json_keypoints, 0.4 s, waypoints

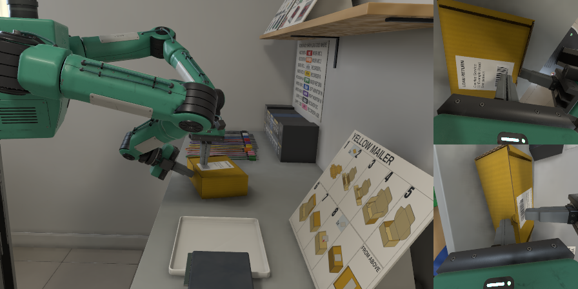R 515 -5 51, 87 0 -49, 49 0 87, 0. L 564 1 90, -9 0 -100, -100 0 9, 1. Base. Camera 278 -1143 457, 27 93 -25, 96 -27 3
{"right": {"points": [410.7, -4.5, 109.9, 510.5, -4.9, 42.5, 520.3, -4.9, 59.9]}, "left": {"points": [575.0, 1.2, 209.4, 553.5, 1.0, 90.9, 574.8, 0.9, 88.9]}, "base": [0.0, 0.0, 0.000]}

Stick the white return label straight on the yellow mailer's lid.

{"right": {"points": [390.8, -46.2, 134.3, 480.9, -46.4, 51.5, 506.0, -46.5, 92.7]}, "left": {"points": [583.0, 32.4, 251.9, 548.8, 32.2, 134.0, 600.1, 32.0, 130.3]}, "base": [0.2, 0.0, 0.000]}
